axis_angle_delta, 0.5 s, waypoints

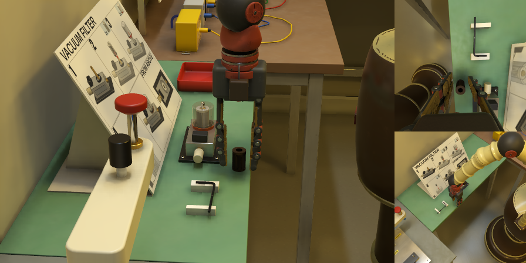R 368 428 41, 0 0 -100, 97 25 0, 42. Camera 76 1458 616, 31 -84 -44, -94 -33 -1

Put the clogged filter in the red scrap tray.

position: 0.5 -2.2 -0.1; rotation: -0.91 -0.40 -0.08 0.1
